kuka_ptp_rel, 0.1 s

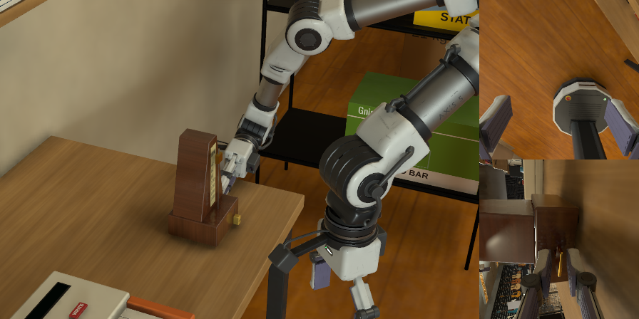R joints 69 34 57 102 -85 -78, 572 -417 793, 69 69 -23, -8 -23 -97, 17. L joints 121 0 68 0 -52 0, 680 247 1049, 0 0 -100, 0 -100 0, 96. Torso joints 759. Camera 1130 904 1766, -35 -77 -53, -92 40 2

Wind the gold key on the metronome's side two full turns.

R: PTP_REL {A1 -0.07, A2 0.00, A3 0.05, A4 0.20, A5 -0.23, A6 8.36}
R: GRIP(9.9)
